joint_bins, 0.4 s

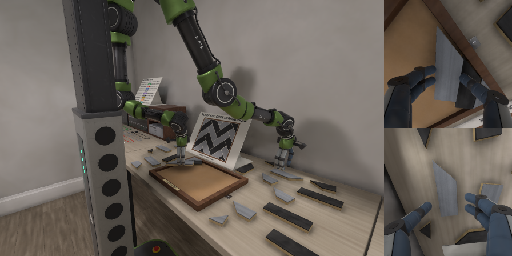R joints 18 22 53 17 -37 154, 619 -376 864, -1 0 -100, -100 3 1, 60, tips 0 -39 145, 12 39 146, -12 39 146. L joints -61 -11 91 -37 -92 -71, 274 6 855, -2 -2 -100, 69 72 -3, 43, tips 0 30 145, 12 -30 146, -12 -30 146. Torso joints 811. Base. Camera -252 -744 1235, 61 77 -21, 78 -62 -1

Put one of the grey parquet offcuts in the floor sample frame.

128 128 128 128 128 128 122 128 128 128 128 128 128 128 128 128 127 129 121 129 131 131 49 128 127 129 128 128 129 128 129 129 128 128 128 128
